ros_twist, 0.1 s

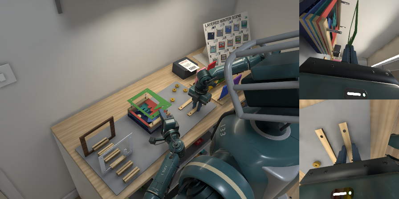R 386 -304 823, 1 0 -100, -100 3 -1, 17. L 445 -69 923, 86 -52 0, 0 0 100, 1. Base. Camera 9 515 1694, 48 -55 -69, -73 -68 3

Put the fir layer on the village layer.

right_twist: {linear: {x: 0.000, y: 0.000, z: 0.000}, angular: {x: 0.00, y: 0.00, z: 0.00}}
right_gripper: {position: 0.000}
left_twist: {linear: {x: -0.001, y: 0.000, z: -0.044}, angular: {x: 0.00, y: 0.00, z: 0.00}}
left_gripper: {position: 0.001}
cmd_vel: {linear: {x: 0.000, y: 0.000}, angular: {z: 0.00}}
